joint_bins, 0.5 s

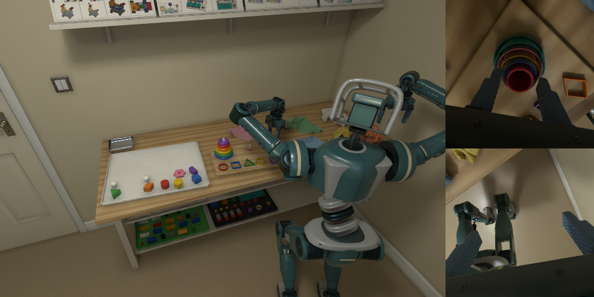R joints 0 122 39 114 -43 106 -137, 285 -303 289, 0 0 -100, 0 -100 0, 110. L joints -54 135 57 104 -67 79 -1, 448 224 97, 0 0 -100, -77 -63 0, 48. Torso joints 252. Base. Camera -792 504 909, 81 1 -59, 1 -100 -1

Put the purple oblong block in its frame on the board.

128 128 128 128 128 128 128 255 139 130 132 120 139 141 122 111 128 128 128 128
